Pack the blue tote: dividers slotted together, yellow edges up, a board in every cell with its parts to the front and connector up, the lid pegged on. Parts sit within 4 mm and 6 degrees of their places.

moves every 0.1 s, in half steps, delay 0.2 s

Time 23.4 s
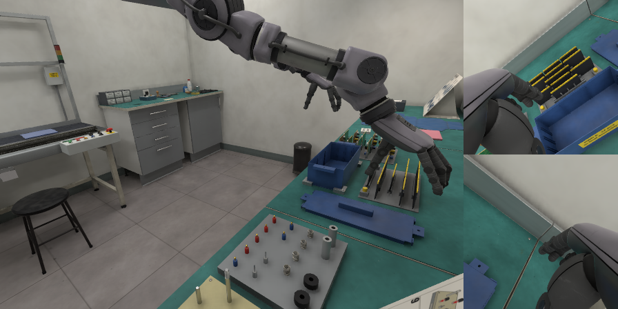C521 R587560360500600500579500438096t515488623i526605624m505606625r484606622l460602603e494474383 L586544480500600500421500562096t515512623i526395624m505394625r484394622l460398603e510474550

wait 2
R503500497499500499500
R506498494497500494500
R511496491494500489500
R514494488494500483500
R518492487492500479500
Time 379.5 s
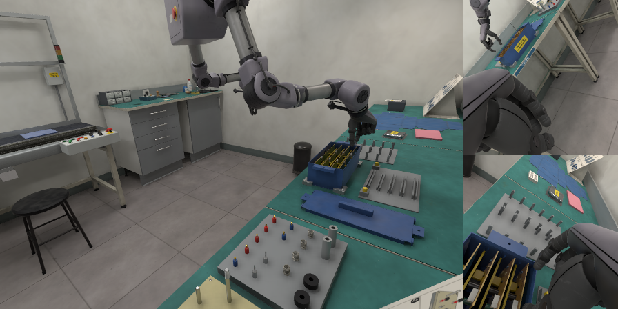C521 R618576466501600501576499565028t515517624i523576626m505544574r489540566l473538560e522520431 L529573617508599493470509595008t515465624i521442625m505442625r489460566l473462559e457515600

B500502496
R501500501
hold
hold
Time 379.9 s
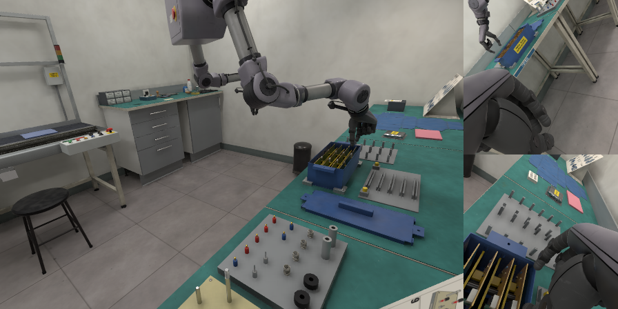C521 R618576466501600501576499565028t515517624i523576626m505544574r489540566l473538560e522520433 L531573617508599493471509595008t515465624i521442625m505442625r489460566l473462559e458515601

hold
R496502493500496500500
R488504486500490500500
R478506474500482500500
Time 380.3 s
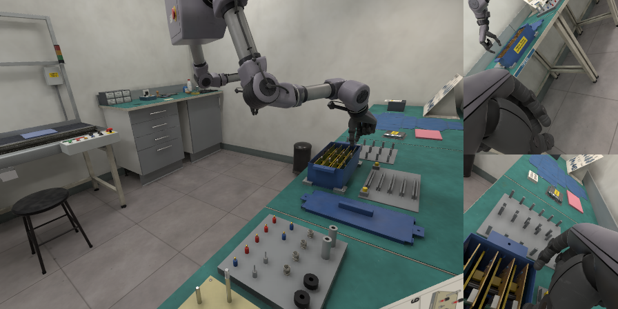C521 R618576466501600501576499565028t515517624i523576626m505544574r489540566l473538560e521520433 L531573617508599493471509595008t515465624i521442625m505442625r489460566l473462559e458515601

R468508464501476499500
R464508457501472499500
R464506457503470500500
R468506458501470501500
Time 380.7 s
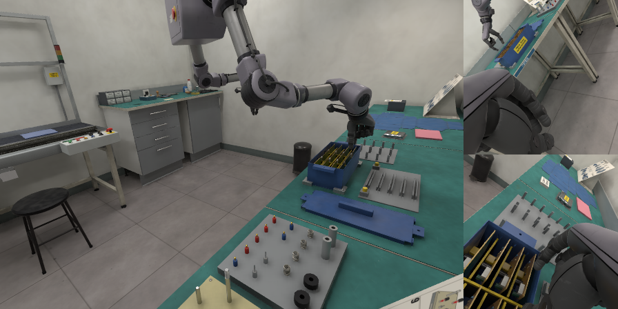C521 R613577460501600501567498574028t515517624i523576626m505544574r489540566l473538560e520518426 L531573617508599493471509595008t515465624i521442625m505442625r489460566l473462559e458515601

R468508461501472501500
R472512468500478500500
R483512478500484500500
R491512489
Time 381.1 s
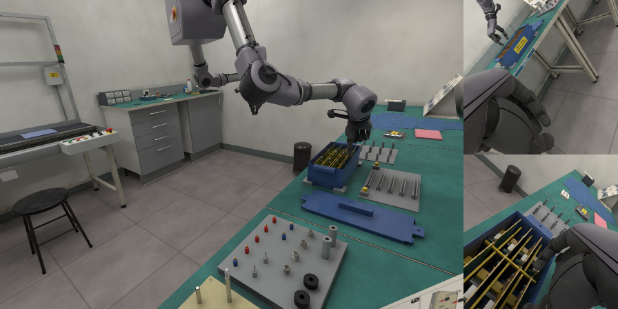C521 R606579452501600502550498586028t515517624i523576626m505544574r489540566l473538560e518513415 L531573617508599493471509595008t515465624i521442625m505442625r489460566l473462559e458515601

R497512494501496501500
R499510499
R501506501
R501502501
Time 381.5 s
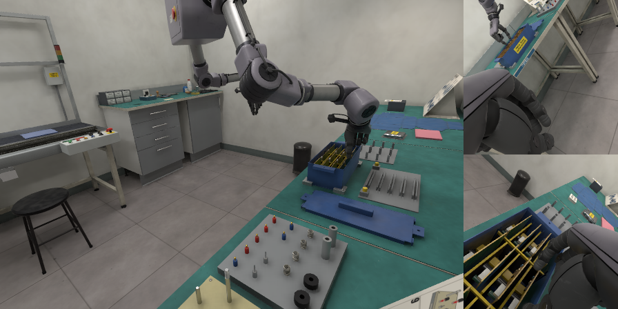C521 R604581450501600502545498589028t515517624i523576626m505544574r489540566l473538560e519511412 L531573617508599493471509595008t515465624i521442625m505442625r489460566l473462559e458515601

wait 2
R499502501500502500500
R499504501
R497508503500504500500
R500508500
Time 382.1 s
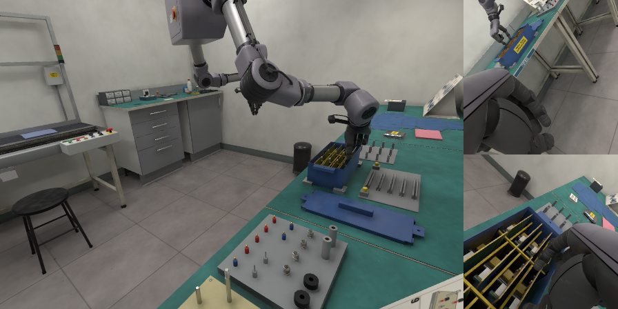C521 R604582450501600502546498589028t515517624i523576626m505544574r489540566l473538560e519512413 L531573617508599493471509595008t515465624i521442625m505442625r489460566l473462559e458515601

R500508500500504500500
R503506500500506500500
R503504500500508500500
R503502500500512500500
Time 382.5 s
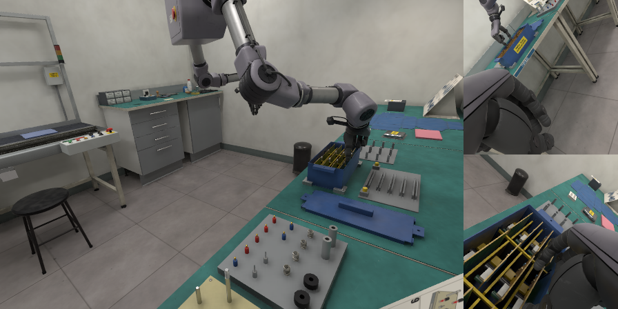C521 R604584450501600502548498588028t515517624i523576626m505544574r489540566l473538560e518512414 L531573617508599493471509595008t515465624i521442625m505442625r489460566l473462559e458515601

R503500500500512500500
R501500499499512499500
R501500499499510499500
R501500496500506500500t500500501
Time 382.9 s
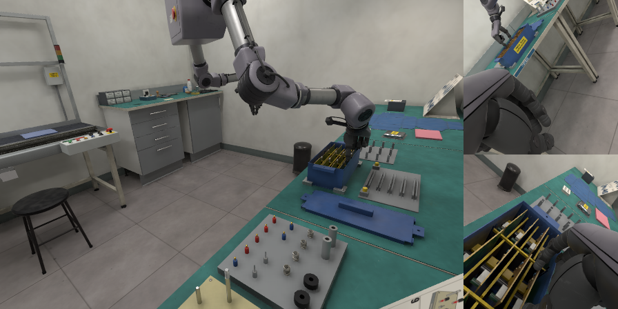C521 R605584450501600502554498584028t515517624i523576626m505544574r489540566l473538560e517513414 L531573617508599493471509595008t515465624i521442625m505442625r489460566l473462559e458515601

hold
R501500499
Rt501500500
hold
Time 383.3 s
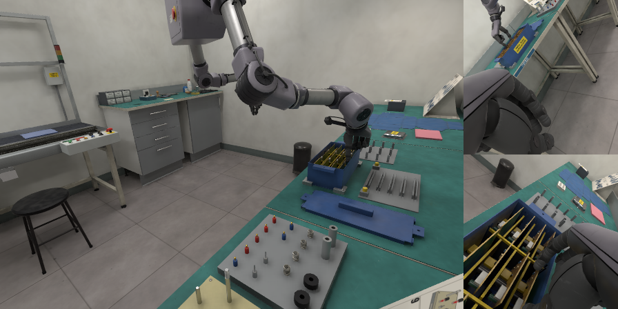C521 R605584450501600502558498581028t514517625i523576626m505544574r489540566l473538560e516513414 L531573617508599493471509595008t515465624i521442625m505442625r489460566l473462559e458515601

hold
R501500499500504500500
R501500499500506500500i500499500
R501500499500506500500
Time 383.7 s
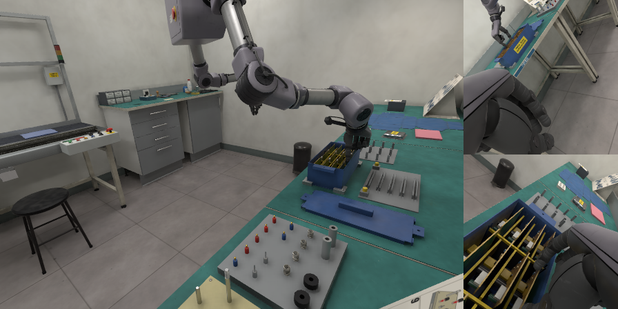C521 R605584450501600502558498582028t515517625i523576626m505544574r489540566l473538560e516513414 L531573617508599493471509595008t515465624i521442625m505442625r489460566l473462559e458515601

R500500500500506500500
hold
hold
hold
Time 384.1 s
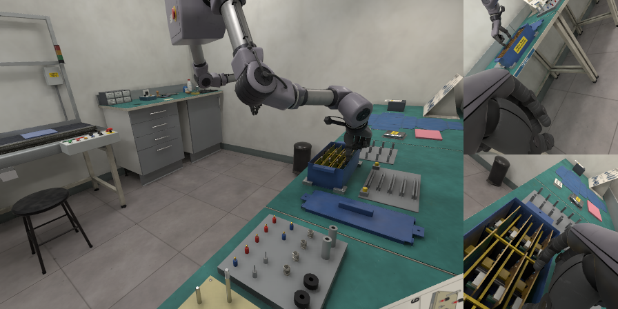C521 R605584449501600502561498579028t515517625i523576626m505544574r489540566l473538560e516513414 L531573617508599493471509595008t515465624i521442625m505442625r489460566l473462559e458515601

R499500499
R499498499500498500500
R499496499
R499496501500496500500
R499496501500496500500
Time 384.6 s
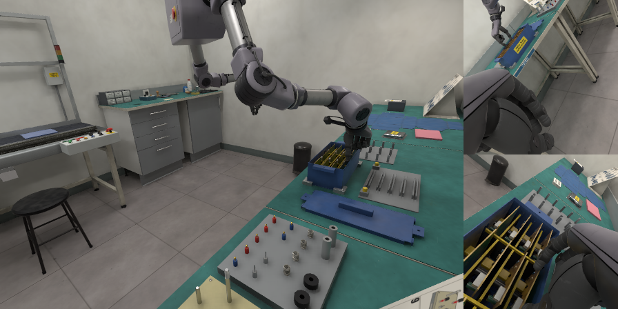C521 R605584449501600502561498579028t515517625i523575626m505544574r489540566l473538560e515513414 L531573617508599493471509595008t515465624i521442625m505442625r489460566l473462559e458515601

R499494501500496500500
R500492500500500500500
R500492500500504500500
R500494500500516500500
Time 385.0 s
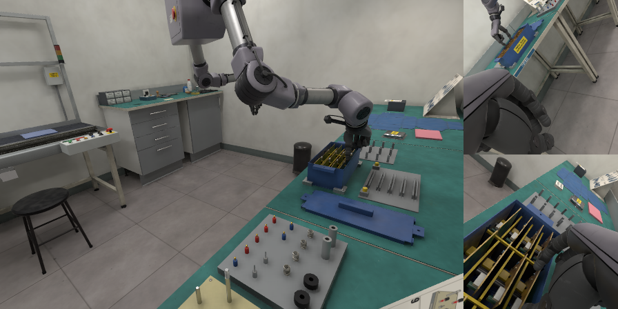C521 R605583450501600502559498581028t515517625i523575626m505544574r489540566l473538560e516513413 L531573617508599493471509595008t515465624i521442625m505442625r489460566l473462559e458515601

R500496500500526500500
R500500500500532500500
R501500499500532500500
R501502499499528501500
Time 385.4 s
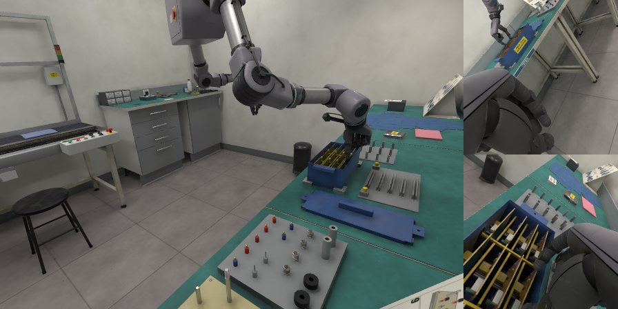C521 R605581449501600502567498574028t515517625i523575626m505544574r489540566l473538560e513513413 L531573617508599493471509595008t515465624i521442625m505442625r489460566l473462559e458515601

R501502499497522500500
R501502501497514500500
R501504501
hold
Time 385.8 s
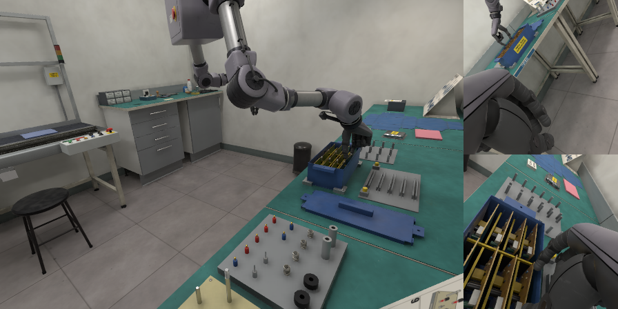C521 R605582449501600501581499559028t515517625i523575626m505544574r489540566l473538560e509515416 L531573617508599493471509595008t515465624i521442625m505442625r489460566l473462559e458515601

hold
hold
R499500499
R499502499500498500500
R499504499
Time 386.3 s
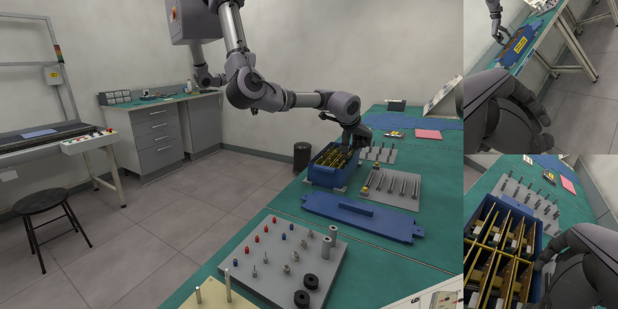C521 R605582449501600500582499557028t515517625i523575626m505544574r489540566l473538560e509516417 L531573617508599493471509595008t515465624i521442625m505442625r489460566l473462559e458515601

R499504499500498500500
R499504501
hold
R500506500500498500500i500501500
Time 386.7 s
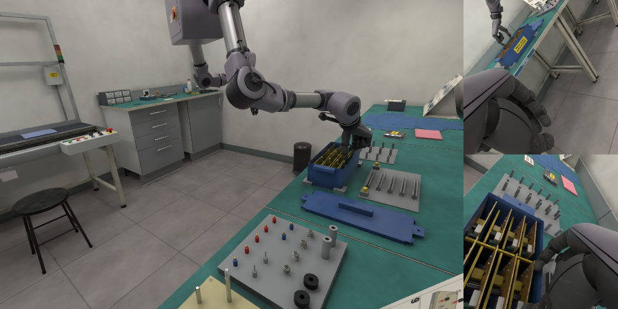C521 R605583449501600500581499558028t515517625i523575626m505544574r489540566l473538560e509516417 L531573617508599493471509595008t515465624i521442625m505442625r489460566l473462559e458515601

R500508500
R499508499500494500500
R499506499500492500500t499501500
R500506497500490500500
R501508499501492501500
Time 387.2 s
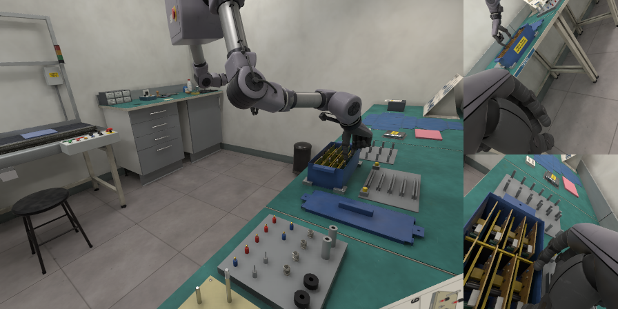C521 R606583449501600500580499560028t515516624i523576625m505544574r489540566l473538560e510516417 L531573617508599493471509595008t515465624i521442625m505442625r489460566l473462559e458515601

R500508500501494501500
R497508500500496500500
Rt500502500
hold
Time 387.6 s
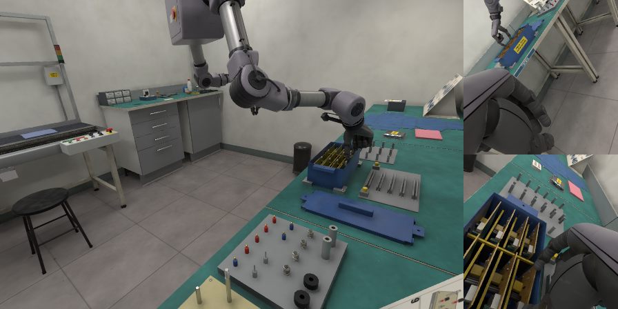C521 R606583449500600500577500564029t515516624i523576625m505544574r489540566l473538560e512515416 L531573617508599493471509595008t515465624i521442625m505442625r489460566l473462559e458515601

hold
R494506500504500498500
R494506500507500496500t500503500
R494506500506504494500t501503500
R496506502503508497500
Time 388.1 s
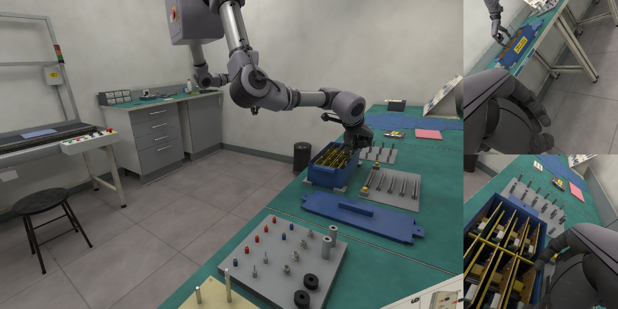C521 R606583449501600501576499565029t514516624i523576626m505544574r489540566l473538560e511515415 L531573617508599493471509595008t515465624i521442625m505442625r489460566l473462559e458515601

R494508503503510500500
R494508503501510499500
R494508503501508499500t501502500
hold
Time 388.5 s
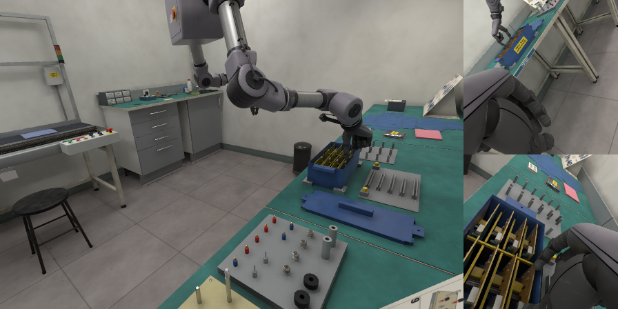C521 R606582449503600503579496562028t514517624i523576626m505544574r489540566l473538560e510515415 L531573617508599493471509595008t515465624i521442625m505442625r489460566l473462559e458515601

Rt501502500
hold
hold
R497508500500502500500
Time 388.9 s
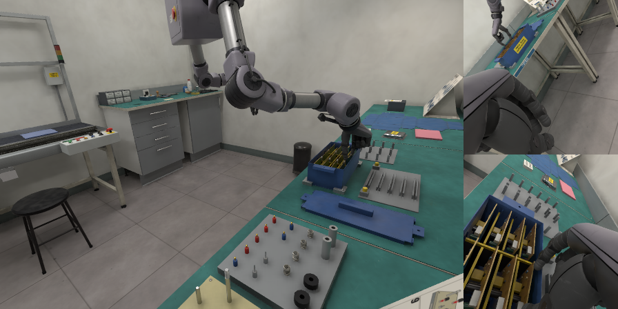C521 R605582449503600503581496559028t515517624i523576626m505544574r489540566l473538560e508515415 L531573617508599493471509595008t515465624i521442625m505442625r489460566l473462559e458515601

R497508500499502501500
R499508501497500503500
R500508503496500504500
R500510503496500504500
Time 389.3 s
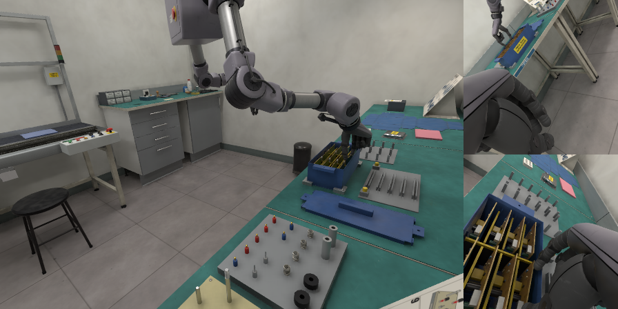C521 R605583449502600501581498558027t515517624i523576626m505544574r489540566l473538560e508516416 L531573617508599493471509595008t515465624i521442625m505442625r489460566l473462559e458515601

R499510501497498506500
R499510499497494506500
R497510497496492504500t500499500
R497510497497490503500
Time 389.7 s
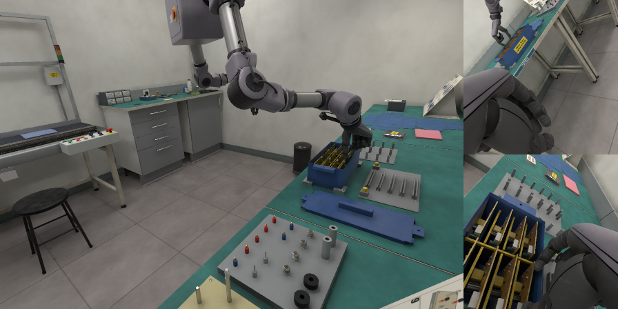C521 R606583449499600499581501559025t515518624i523574625m505544574r489540566l473538560e510516418 L531573617508599493471509595008t515465624i521442625m505442625r489460566l473462559e458515601

R497510497497490503500
Ri500503501
R494510497497496503500
hold
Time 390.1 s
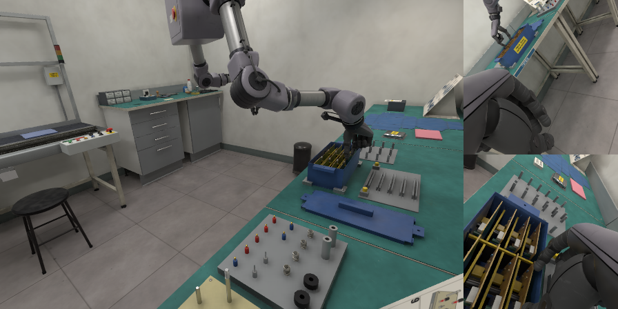C521 R606583449499600498576502564026t515518624i523574625m505544574r489540566l473538560e512516417 L531573617508599493471509595008t515465624i521442625m505442625r489460566l473462559e458515601

Ri500504501
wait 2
R496510499
R496508499
R496504499
R496500502
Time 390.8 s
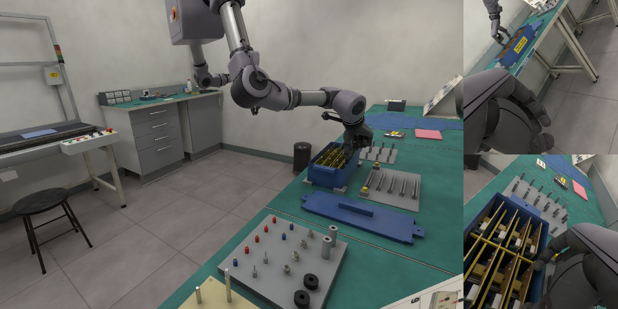C521 R606582449498600498576502566027t515517624i523575626m505544574r489540566l473538560e512515417 L531573617508599493471509595008t515465624i521442625m505442625r489460566l473462559e458515601

R496498502i500503501
R499494501500502500500t500502500i500499500
R497494497501510499500t500503500i500496499
R494496494501518499500t500512498i499486497m500500498r500500498l500500498
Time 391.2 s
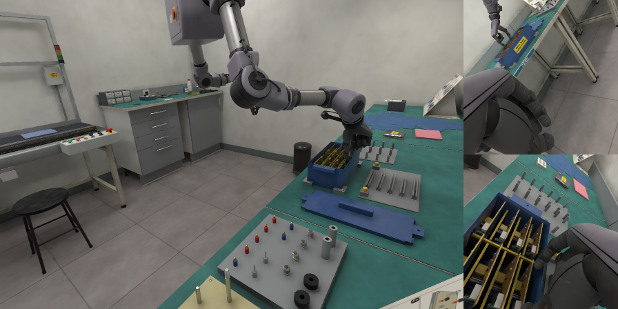C521 R605582449498600498576503565029t515518624i523579626m505544574r489540566l473538560e512515417 L531573617508599493471509595008t515465624i521442625m505442625r489460566l473462559e458515601

R491502495501524499500t500502500i500495500m500500501r500500501l500500499
R491502495503526497500t500503500i500496500m500500501r500500501l500500501
R496504496501518499500t500502500i500498500m500500501r500500501l500500501
R497504497t501517496i499484495m500500497r500500497l500500498
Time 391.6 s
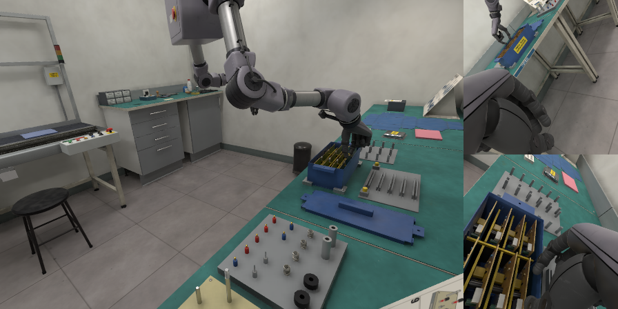C521 R604581448499600499584502555017t515524624i522569625m505543574r489540566l473538559e509516416 L531573617508599493471509595008t515465624i521442625m505442625r489460566l473462559e458515601

Rt499500500i500499500m500500499r500500499l500500499
R500502500t500504499i500496499
Rt500491502i501508503m500500502r500500502l500500502
Rt500495501m500500501r500500501l500500501
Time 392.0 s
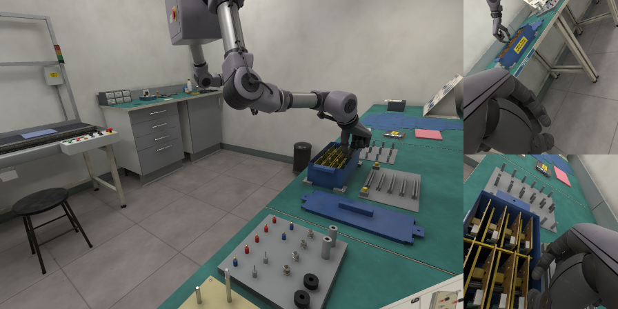C521 R604582448499600499586501550007t515531623i522562624m505544573r489540565l473538558e507516417 L531573617508599493471509595008t515465624i521442625m505442625r489460566l473462559e458515601

hold
R500498500501494499500
R497498500503486497500
R497496497503476497500
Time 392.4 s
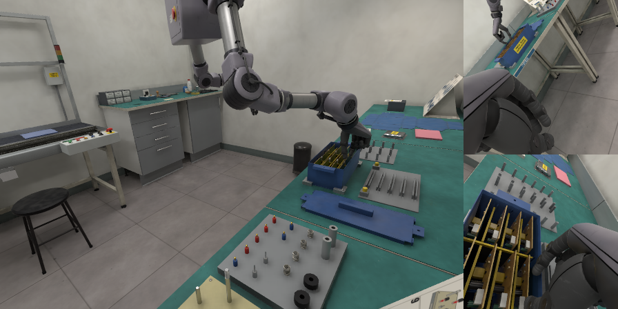C521 R604582448499600499586501551016t515525624i522568626m505543574r489540566l473538559e507516417 L531573617508599493471509595008t515465624i521442625m505442625r489460566l473462559e458515601

R496496496503468497500
R496498499503464497500
R497500500503462497500
R499502501503462500500
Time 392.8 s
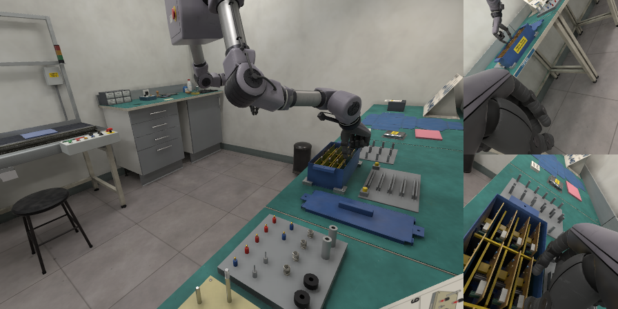C521 R603581448501600501576498565016t515525624i522568626m505543574r489540566l473538559e508514413 L531573617508599493471509595008t515465624i521442625m505442625r489460566l473462559e458515601

R499500501501464501500
R499500501501464501500
R499500501500464500500
R499500501500464500500
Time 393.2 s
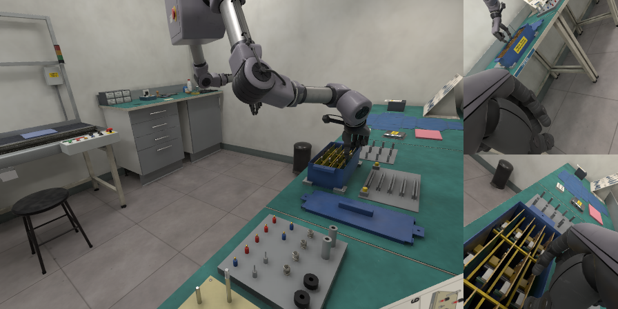C521 R602582448501600503556497583016t515525624i522568626m505543574r489540566l473538559e514511410 L531573617508599493471509595008t515465624i521442625m505442625r489460566l473462559e458515601

R499500501501466499500
R499504499501476501500
R499506499501488501500
R500508500
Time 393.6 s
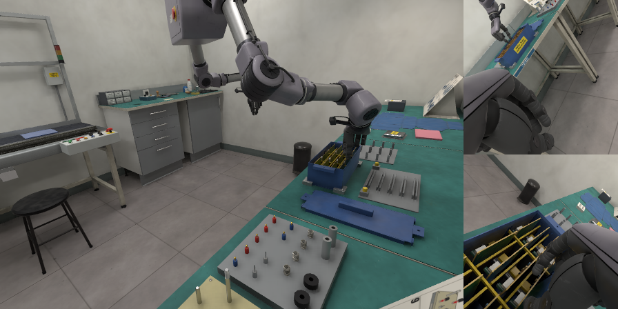C521 R602582448502600504534496594016t515525624i522568626m505543574r489540566l473538559e519510410 L531573617508599493471509595008t515465624i521442625m505442625r489460566l473462559e458515601

R500510500
R500508500500506500500
R500506500500510500500
R500504497499516501500
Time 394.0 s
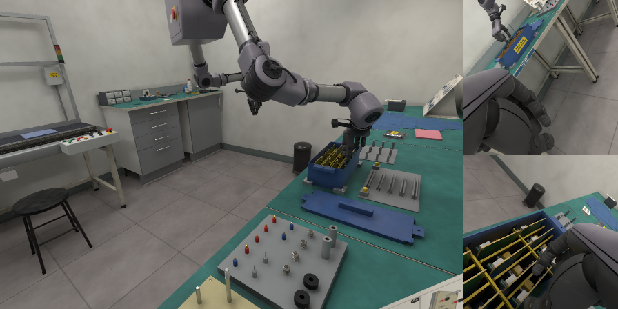C521 R602583448501600504531496595016t515525624i522568626m505543574r489540566l473538559e521510412 L531573617508599493471509595008t515465624i521442625m505442625r489460566l473462559e458515601

R501502499500520500500
R503500500500522500500
R501502499500520500500
R504500498500514500500
